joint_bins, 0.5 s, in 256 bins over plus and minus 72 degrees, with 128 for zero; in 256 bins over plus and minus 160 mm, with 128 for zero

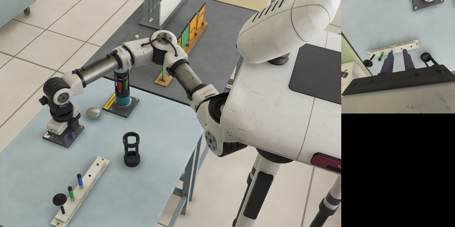R joints 41 103 -92 103 102 -85 63, 734 93 194, 0 0 -100, -3 -100 0, 26. Torso joints 680. Base. Camera 152 759 1205, 23 -66 -72, -93 -37 5

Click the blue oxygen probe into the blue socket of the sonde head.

121 123 119 142 118 137 148 60 128 128 128 128
